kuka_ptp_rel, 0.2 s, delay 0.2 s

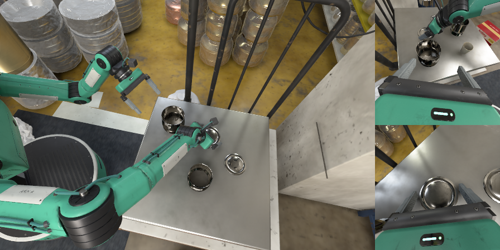R joints -64 140 37 78 95 -25 -146, 815 -380 166, 65 7 -75, 10 -99 0, 109. L joints 56 -11 -29 90 43 -92 168, 637 -167 301, 29 -71 -64, -93 -38 -1, 110. Torso joints 236. Camera 493 -628 928, 30 39 -87, 83 -55 4

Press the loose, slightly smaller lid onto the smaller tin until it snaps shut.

R: PTP_REL {A1 1.94, A2 -0.09, A3 -0.30, A4 -1.13, A5 1.29, A6 -3.48, A7 1.73}
R: GRIP(110.0)
